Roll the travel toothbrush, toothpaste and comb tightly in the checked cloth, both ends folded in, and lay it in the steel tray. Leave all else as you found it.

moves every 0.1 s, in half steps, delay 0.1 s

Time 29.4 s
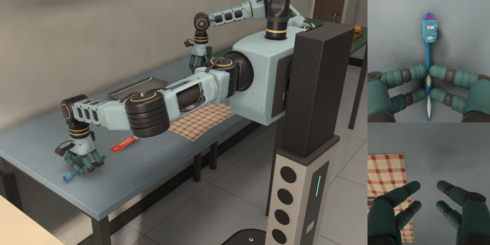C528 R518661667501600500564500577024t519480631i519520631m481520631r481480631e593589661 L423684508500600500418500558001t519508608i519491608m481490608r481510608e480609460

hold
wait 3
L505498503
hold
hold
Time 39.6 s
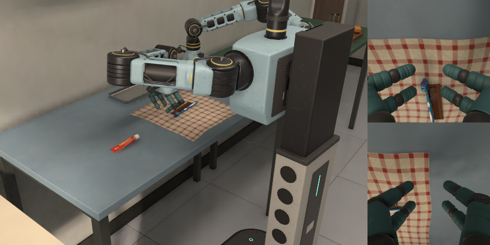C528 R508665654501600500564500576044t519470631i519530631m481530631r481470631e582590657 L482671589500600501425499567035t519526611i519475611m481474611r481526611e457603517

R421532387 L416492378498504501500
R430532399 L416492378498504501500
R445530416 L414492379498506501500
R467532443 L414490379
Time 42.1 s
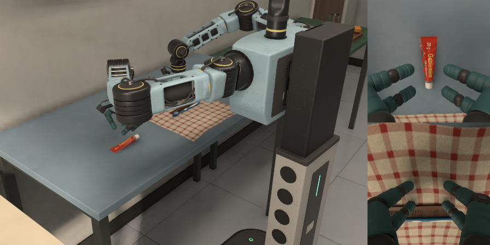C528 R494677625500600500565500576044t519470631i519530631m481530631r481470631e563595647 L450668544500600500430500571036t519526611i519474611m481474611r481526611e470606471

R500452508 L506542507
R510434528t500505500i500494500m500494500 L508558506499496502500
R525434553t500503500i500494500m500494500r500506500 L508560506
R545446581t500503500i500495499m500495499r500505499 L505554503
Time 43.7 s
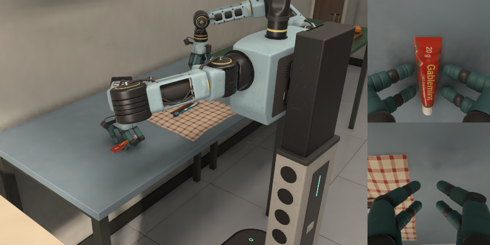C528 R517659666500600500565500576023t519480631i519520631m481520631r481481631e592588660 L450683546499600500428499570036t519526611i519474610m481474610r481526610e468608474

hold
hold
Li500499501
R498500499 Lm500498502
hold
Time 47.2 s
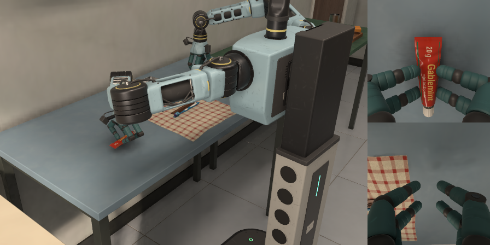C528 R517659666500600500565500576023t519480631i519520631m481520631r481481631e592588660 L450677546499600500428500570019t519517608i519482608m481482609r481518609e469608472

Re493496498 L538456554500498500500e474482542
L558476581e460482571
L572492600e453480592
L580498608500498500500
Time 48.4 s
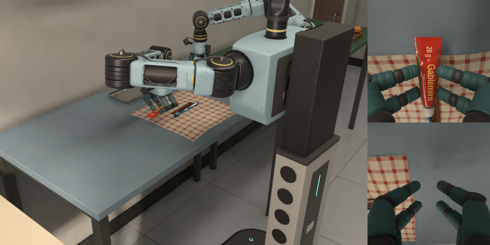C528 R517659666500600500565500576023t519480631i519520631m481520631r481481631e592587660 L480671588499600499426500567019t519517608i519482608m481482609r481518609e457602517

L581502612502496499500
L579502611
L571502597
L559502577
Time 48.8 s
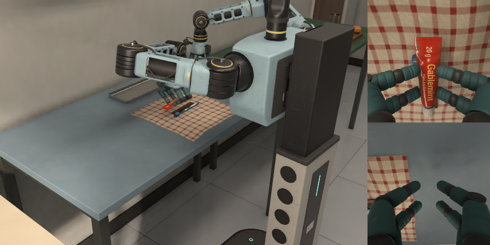C528 R517659666500600500565500576023t519480631i519520631m481520631r481481631e592588660 L492671606499600499424500566019t519517608i519482608m481482609r481518609e462603538

L538500547504498499500
L519500524
hold
hold
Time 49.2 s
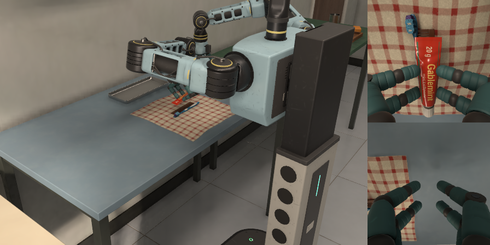C528 R517659667500600500565500576023t519480631i519520631m481520631r481481631e592588660 L500672616500600499424500565019t519517608i519482608m481482609r481518609e468604548

hold
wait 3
L499500496
hold
L499500496
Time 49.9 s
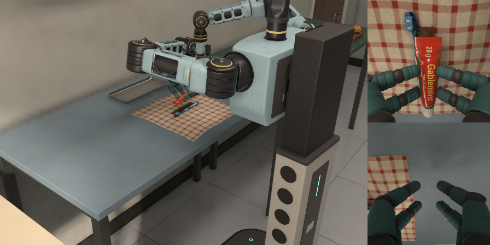C528 R517659666500600500565500576023t519480631i519520631m481520631r481481631e592588660 L500672617500600500424500565019t519517608i519482608m481482609r481518609e468604548

hold
hold
L499516496500496500500
L499532496500494500500
L500538494500492500500
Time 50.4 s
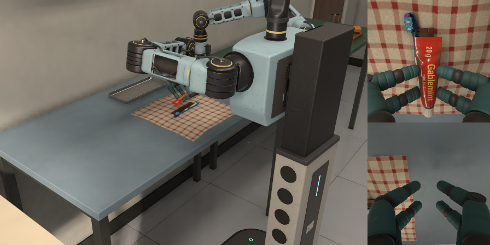C528 R517659666500600500565500576023t519480631i519520631m481520631r481481631e592588660 L500672616500600500423500564019t519517608i519482608m481482609r481518609e468604548

L501536496
L501530496
R501498498 L501526498
hold
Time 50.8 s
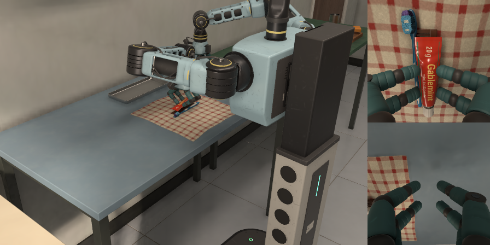C528 R517659666500600500565500576023t519480631i519520631m481520631r481481631e592588660 L500678616500600500421500562019t519517608i519482608m481482609r481518609e468607548

hold
hold
hold
Li500502500m500504498r500497499
L499500498t500499500i500501500m500501500r500499500
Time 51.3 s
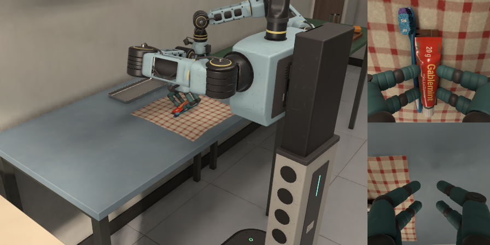C528 R517659666500600500565500576023t519480631i519520631m481520631r481481631e592588660 L500681616500600500421500562019t519517608i519482608m481482609r481518609e468608549

Lt500501500i500499500m500499500r500501500
Lt500504500i500497500m500497500r500503500
Lt500505500i500495500m500496499r500504499
Li500497500
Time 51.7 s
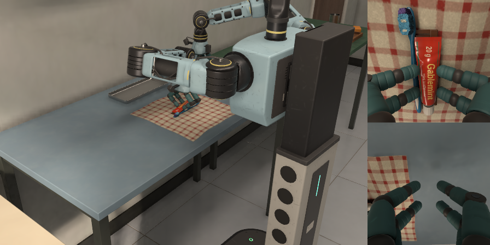C528 R517659666500600500565500576023t519480631i519520631m481520631r481481631e592588660 L499681616500600500421500562021t519518608i519481609m481480609r481519609e468608548

hold
hold
hold
Lt500501500
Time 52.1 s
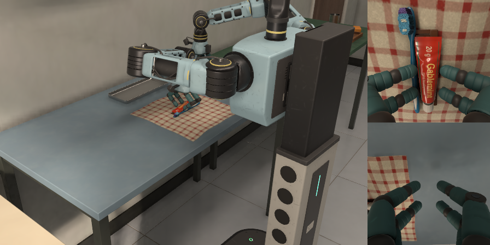C528 R517659666500600500565500576023t519480631i519520631m481520631r481481631e592588660 L499681616500600500421500562028t519522608i519478609m481477609r481522609e468608548

L501496498i500499500
L501482498
L503464495
L510442491
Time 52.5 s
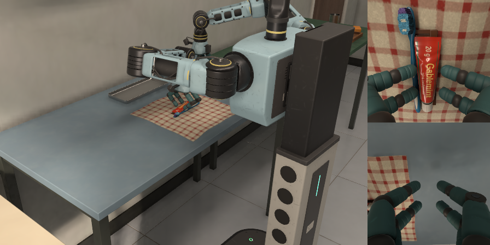C528 R517659666500600500565500576023t519480631i519520631m481520631r481481631e592588660 L500680616500600500421500562029t519523609i519477609m481477609r481522608e468608548

L517428485
L522426481
L521432480
L516454483
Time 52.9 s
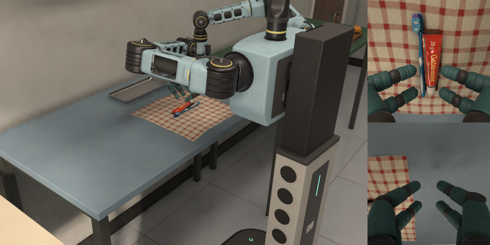C528 R517659666500600500565500576023t519480631i519520631m481520631r481481631e592588660 L501670614500600500421500562030t519523609i519477609m481477609r481522608e467603547

L509474489
L503490495
hold
hold
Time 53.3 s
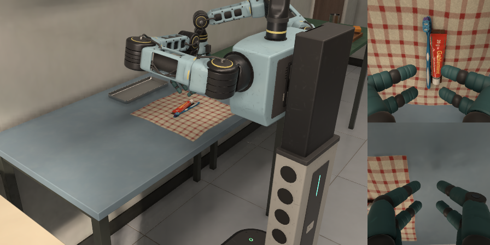C528 R517659666500600500565500576023t519480631i519520631m481520631r481481631e592588660 L503664613500600500421500562030t519523609i519477609m481477609r481522608e467600546

hold
Lt500502503i500498503m500498503r500502503
Lt500511513i500489513m500489513r500511513
Lt500525520i500474521m500474521r500527521
Lt500536518i500466519m500466519r500535519
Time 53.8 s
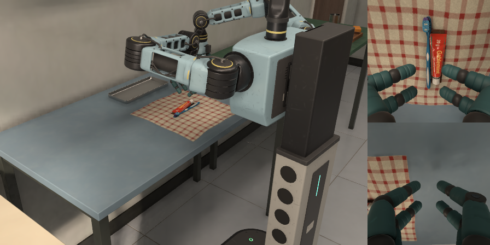C528 R517659666500600500565500576023t519480631i519520631m481520631r481481631e592588660 L503664613500600500421500562036t519526614i519474613m481474613r481525613e467600546

Lt500531509i500469510m500469510r500531510
Li500483503m500482503r500518503
Li500490500m500490500r500510500
hold
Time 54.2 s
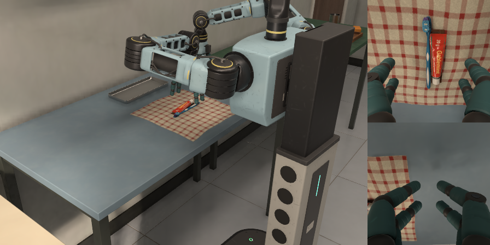C528 R517659666500600500565500576023t519480631i519520631m481520631r481481631e592588660 L503664613500600500421500562110t519564631i519439632m481439631r481561631e467600546

hold
R496502495 L517498487500516500500t500488500i500511500m500512500r500488500
R493504491 L534498474500534500500m500512500
R488508487 L557496457500554500500t500489500i500510500m500511500r500489500
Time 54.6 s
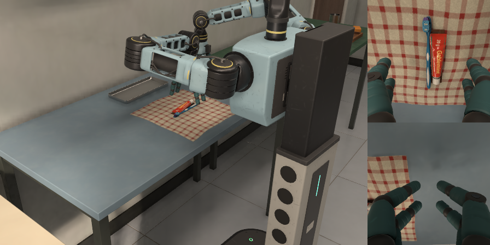C528 R517659666500600500565500576023t519480631i519520631m481520631r481481631e592588660 L504664612500600500422500563110t519563631i519436632m481437632r481563631e467600546

R485510483 L571496449500568500500t500489499i500509499m500510499r500489499
R482514480 L579498447500576500500t500488500i500510500m500511500r500489500
R480516479 L582500452500580500500t500488500i500510500m500511500r500489500
R475518476 L582502467499580498500t500487500i500511500m500511500r500488500
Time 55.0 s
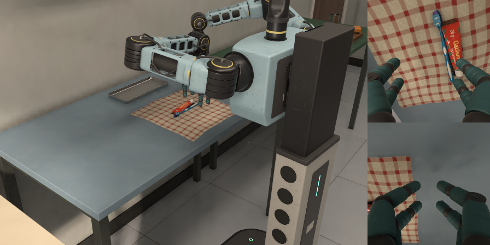C528 R515661664500600500565500576023t519480631i519520631m481520631r481481631e589589660 L514664606499600500447499585080t519546631i519450632m481451631r481548631e467600546

R472520475 L580502482499582498500t500488500i500510500m500511500r500488500
R472522475 L580506503499582498500t500488500i500510500m500511500r500488500
R474522474 L578508520500582500500t500488500i500511500m500512500r500488500
R475520476 L577512539500580500500t500489500i500511500m500512500r500488500
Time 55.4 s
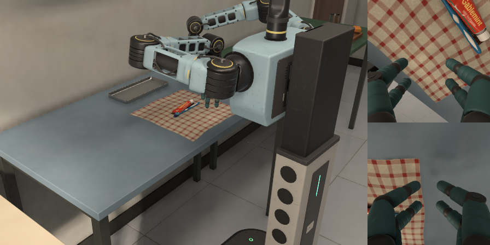C528 R510664661500600500565500576023t519480631i519520631m481520631r481481631e585590658 L526665602500600500489500599053t519531631i519462632m481464631r481535631e470601551

R477518477 L577512551500580500500t500495500i500512500m500513500r500489500
R480514479 L577514560500580500500t500496500i500512500m500506500r500494500
R483512482 L574514563502578499500i500507499m500505500r500496500
R487510485 L566512556502570499500m500504499r500497499
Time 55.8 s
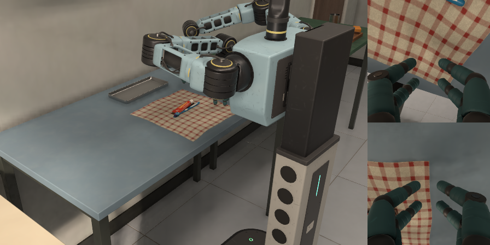C528 R507667658500600500565500576023t519480631i519520631m481520631r481481631e580592657 L537666608499600499528501596033t519522631i519473632m481476632r481523631e480603562

R490508488 L552510544501556498500i500502500m500502500r500498500
L533506528501536498500r500499500
Li500501500
hold
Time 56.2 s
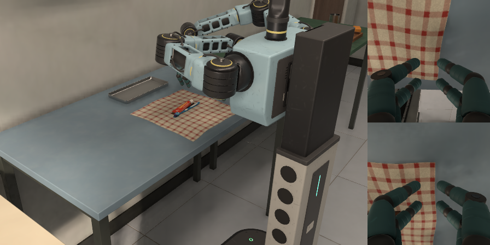C528 R504669656500600500565500576023t519480631i519520631m481520631r481481631e578593656 L547668617500600499563501578025t519520631i519479631m481480631r481520631e489605569

R499498496
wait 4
R501498496
hold
hold
hold
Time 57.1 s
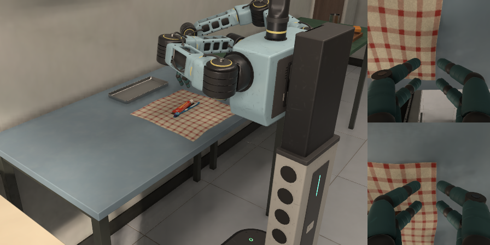C528 R504669655500600500565500576023t519480631i519520631m481520631r481481631e578593656 L548669618500600500565500576024t519520631i519480631m481480631r481520631e490605570

R499514498 L501516496
R499530496 L499530496
R499540496 L499540496
R501540498 L499540496
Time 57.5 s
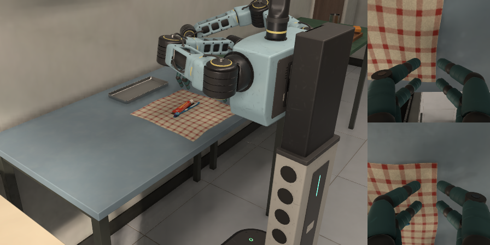C528 R504671655500600500565500576023t519480631i519520631m481520631r481481631e578594656 L548671618500600500565500576024t519520631i519480631m481480631r481520631e490606570

R501536498 L499536496
R501528498 L501530496
R501518496
hold
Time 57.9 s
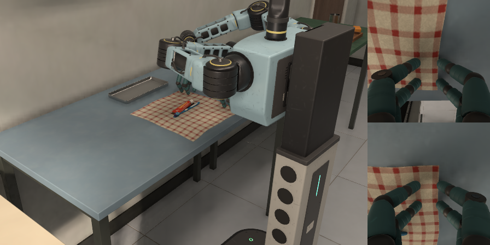C528 R504677655500600500565500576023t519480631i519520631m481520631r481481631e577597656 L548677618500600500565500576024t519520631i519480631m481480631r481520631e490609570

R499502498 L499502498
hold
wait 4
R499500496t500502500i500498500m500498500r500502500 L499502496t500498500i500502500m500503500r500497500
R498500494t500505500i500495500m500495500r500505500 L496502495t500495500i500505500m500505500r500495500
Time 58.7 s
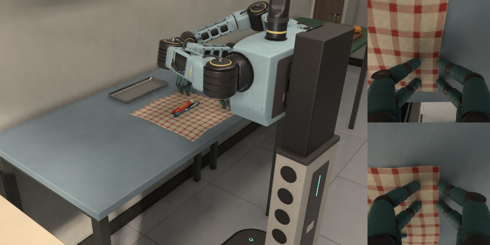C528 R504678655500600500565500576023t519480631i519520631m481520631r481481631e576597656 L548678618500600499565500576024t519520631i519480631m481480631r481520631e490609570

R496500493t500505500 L496502493t500495500m500505500r500495500
R496500493t500505500i500495500m500495500r500505500 L496502493t500495500i500505500m500505500r500495500
R496500493t500505500i500495500m500495500r500505500 L496502493t500495500i500504500m500505500r500495500
R496500493t500505500i500495500m500495500r500505500 L496502493t500495500i500504500m500505500r500495500
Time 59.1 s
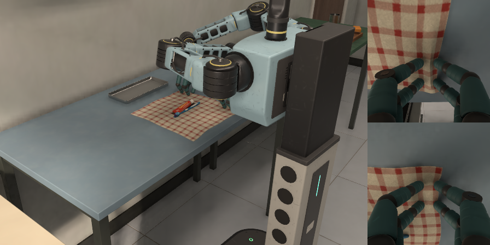C528 R503678654500600500565500576013t519486631i519515631m481515631r481486631e576597656 L547678617500600500565500576013t519514631i519485631m481485631r481514631e489609570

R496500493t500505500i500495500m500495500r500505500 L496502493t500495500i500504500m500505500r500495500
R496500493t500505500i500495500m500495500r500505500 L494502493t500495500i500504500m500504500r500495500
R496500493t500505500i500495500m500495500r500505500 L494502493t500495500i500504500m500504500r500495500
R496496493t500505500i500495500m500495500r500505500 L494498493t500495500i500504500m500504500r500495500
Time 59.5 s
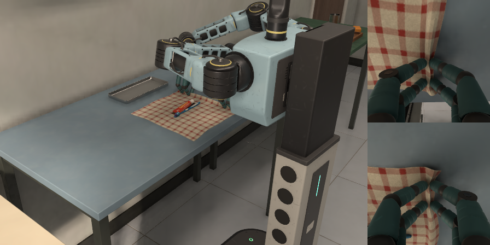C528 R503678654500600500565500576001t519492631i519509631m481509631r481491631e575597656 L546678616500600500565500576002t519508631i519490631m481491631r481509631e488609569

R495482491t500506500i500495500m500495500r500505500 L493486491t500495500i500499500m500504500r500495500
R492468488t500506499i500493499m500494499r500506499 L490470486t500494499i500499500m500505500r500494499
R480456472t500503499i500497499m500492499r500507499 L480458474t500494499m500506499r500493499
R467456457t500505498i500494498m500495498r500505498e469480478 L470456459m500508499
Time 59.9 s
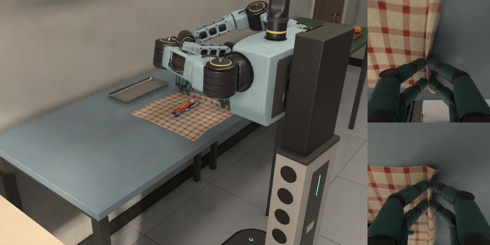C528 R502675653500600500565500576000t519494633i519509633m481508633r481492633e575597655 L545675615500600500565500576000t519504632i519488632m481491632r481507633e487608568

R457472443t500513494i500482492m500483492r500517492e456486469 L458472447t500494497i500509497m500510496r500490495
R453494443t500520489i500472484m500472483r500528483 L455492444t500486492i500521490m500522488r500477487
R459516451t500525485i500465477m500466476r500534476 L462516453t500479487i500532482m500532479r500467478
R471528464 L471528464t500477486i500533480m500534477r500465476
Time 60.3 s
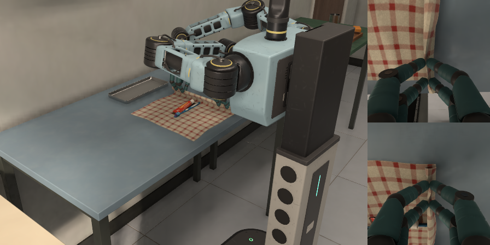C528 R495671645500600500565500576000t519494632i519508633m481508633r481493633e569594651 L539671608500600501565499576000t519504632i519488631m481492633r481507633e480605562

R486524479 L486526479i500533480
R495516489 L493516490
hold
hold
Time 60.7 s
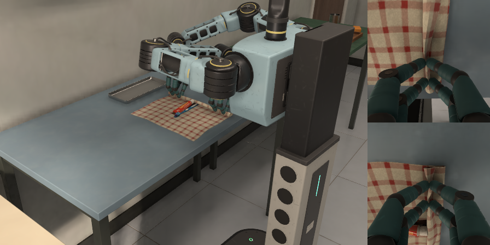C528 R492675641500600500565500576000t519494632i519508632m481508633r481493633e565596649 L536675604500600500565500576000t519503632i519488631m481492632r481507633e476606559

L501500498
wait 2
R502498499
hold
R502498499
L502500499
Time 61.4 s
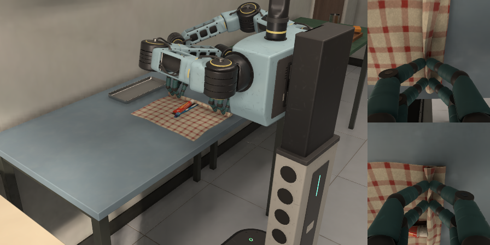C528 R492675641500600500565500576000t519494632i519508632m481508633r481493633e565597649 L536675604500600500565500576000t519503632i519488631m481492632r481507633e476606559

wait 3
R499500496t500524485i500467477m500467477r500533477 L501498496
R498500494t500516490i500476485m500476484r500524484 L498498492t500486491i500524487m500524485r500476484
R496498493t500499497i500496495m500496495r500504495 L495498491t500503497i500507496m500504495r500496495
R495498491t500487499i500510498m500510498r500489498 L495500491t500515499i500493499m500490498r500512498
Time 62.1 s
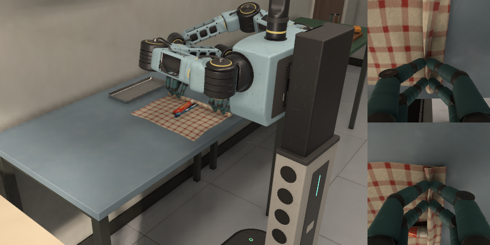C528 R492675641500600500565500576000t519495631i519509632m481508632r481493632e565597648 L536675604500600500565500576000t519504632i519489631m481492632r481507632e476606559

R495498491t500485500i500512499m500513499r500487499 L493500491t500516500i500490500m500487499r500514499
R495496491t500486501i500513501m500513501r500486501 L493496491t500514500m500486500r500515500
R495474491t500495501i500506501m500507501r500493501 L493474491t500505500m500493500r500507500
R499452488t500499500m500502500r500498500 L490452486m500498500r500502500
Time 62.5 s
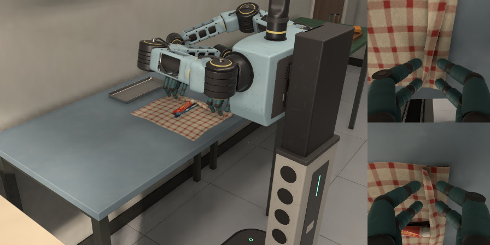C528 R491675640500600500565500576024t519479631i519520631m481520631r481480631e564597648 L535675603500600500565500576024t519521631i519481631m481480631r481520631e475606558

R516440477t500501500 L472444468e471466462
R537442461 L448452446
R561458443 L423468426i500501500r500499500
R577476433 L407482412
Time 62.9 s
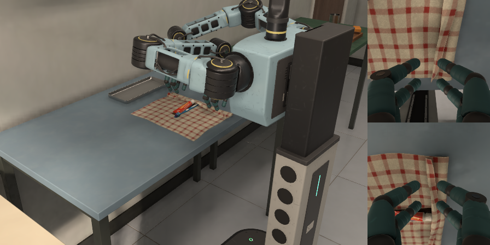C528 R494666636499600500565500576025t519480631i519521631m481520631r481480631e566592648 L530667598500600501565499576025t519521631i519479631m481479631r481521631e471602553

R587488426 L398492404
R591494425 L393496401
R593496424e541466512 L389496406
R592498422e536470509 L382498419
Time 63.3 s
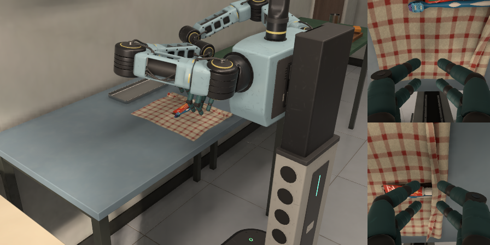C528 R507664625499600501565500576024t519480631i519521631m481520631r481480631e574586652 L514665583501600501565499576024t519521631i519480631m481480631r481520631e461601533

R587498418e523472502 L373502446
R579500410 L366504475
R562502402 L367506514499500502500
R543504394 L371508544
